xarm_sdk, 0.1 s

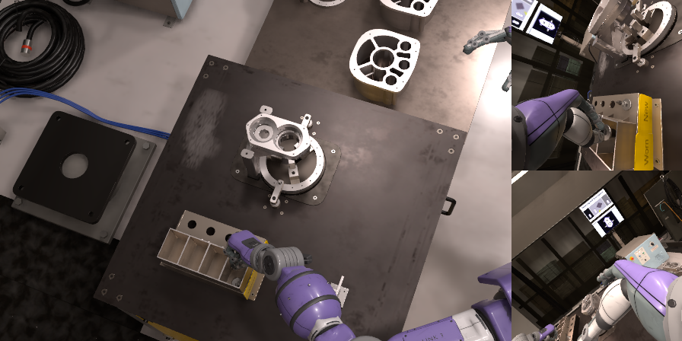R 597 -2 398, -20 94 -27, 97 23 7, 96, tips 15 -12 123, 21 106 124, 4 106 125, -13 107 122. L 505 657 137, -4 49 -87, -100 -9 0, 1, tips 14 -38 125, 24 -54 125, 6 -54 126, -10 -41 61. Camera 27 602 1774, 38 -4 -92, -39 -92 -12
right.set_servo_cartesian([597.1, -2.5, 397.9, 165.7, -73.9, 116.9])
right.set_gripper_position(850)
right.move_thumb(14.9, -11.9, 123.1)
right.move_index(21.1, 105.6, 124.2)
right.move_middle(3.9, 106.2, 125.3)
right.move_ring(-12.6, 106.7, 121.6)
left.set_servo_cartesian([504.7, 657.2, 137.3, -179.9, 29.4, -84.9])
left.set_gripper_position(12)
left.move_thumb(14.3, -37.7, 124.8)
left.move_index(23.6, -53.7, 124.9)
left.move_middle(5.9, -54.4, 126.0)
left.move_ring(-9.8, -40.6, 61.3)

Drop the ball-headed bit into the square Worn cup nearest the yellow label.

right.set_servo_cartesian([597.0, -2.6, 398.0, 165.7, -73.9, 116.9])
left.set_servo_cartesian([504.3, 657.3, 135.6, -179.8, 29.5, -84.8])
left.set_gripper_position(0)
left.move_thumb(13.3, -42.0, 123.6)
left.move_index(23.3, -52.5, 124.4)
left.move_middle(5.8, -51.1, 124.5)
left.move_ring(-9.8, -40.6, 61.2)
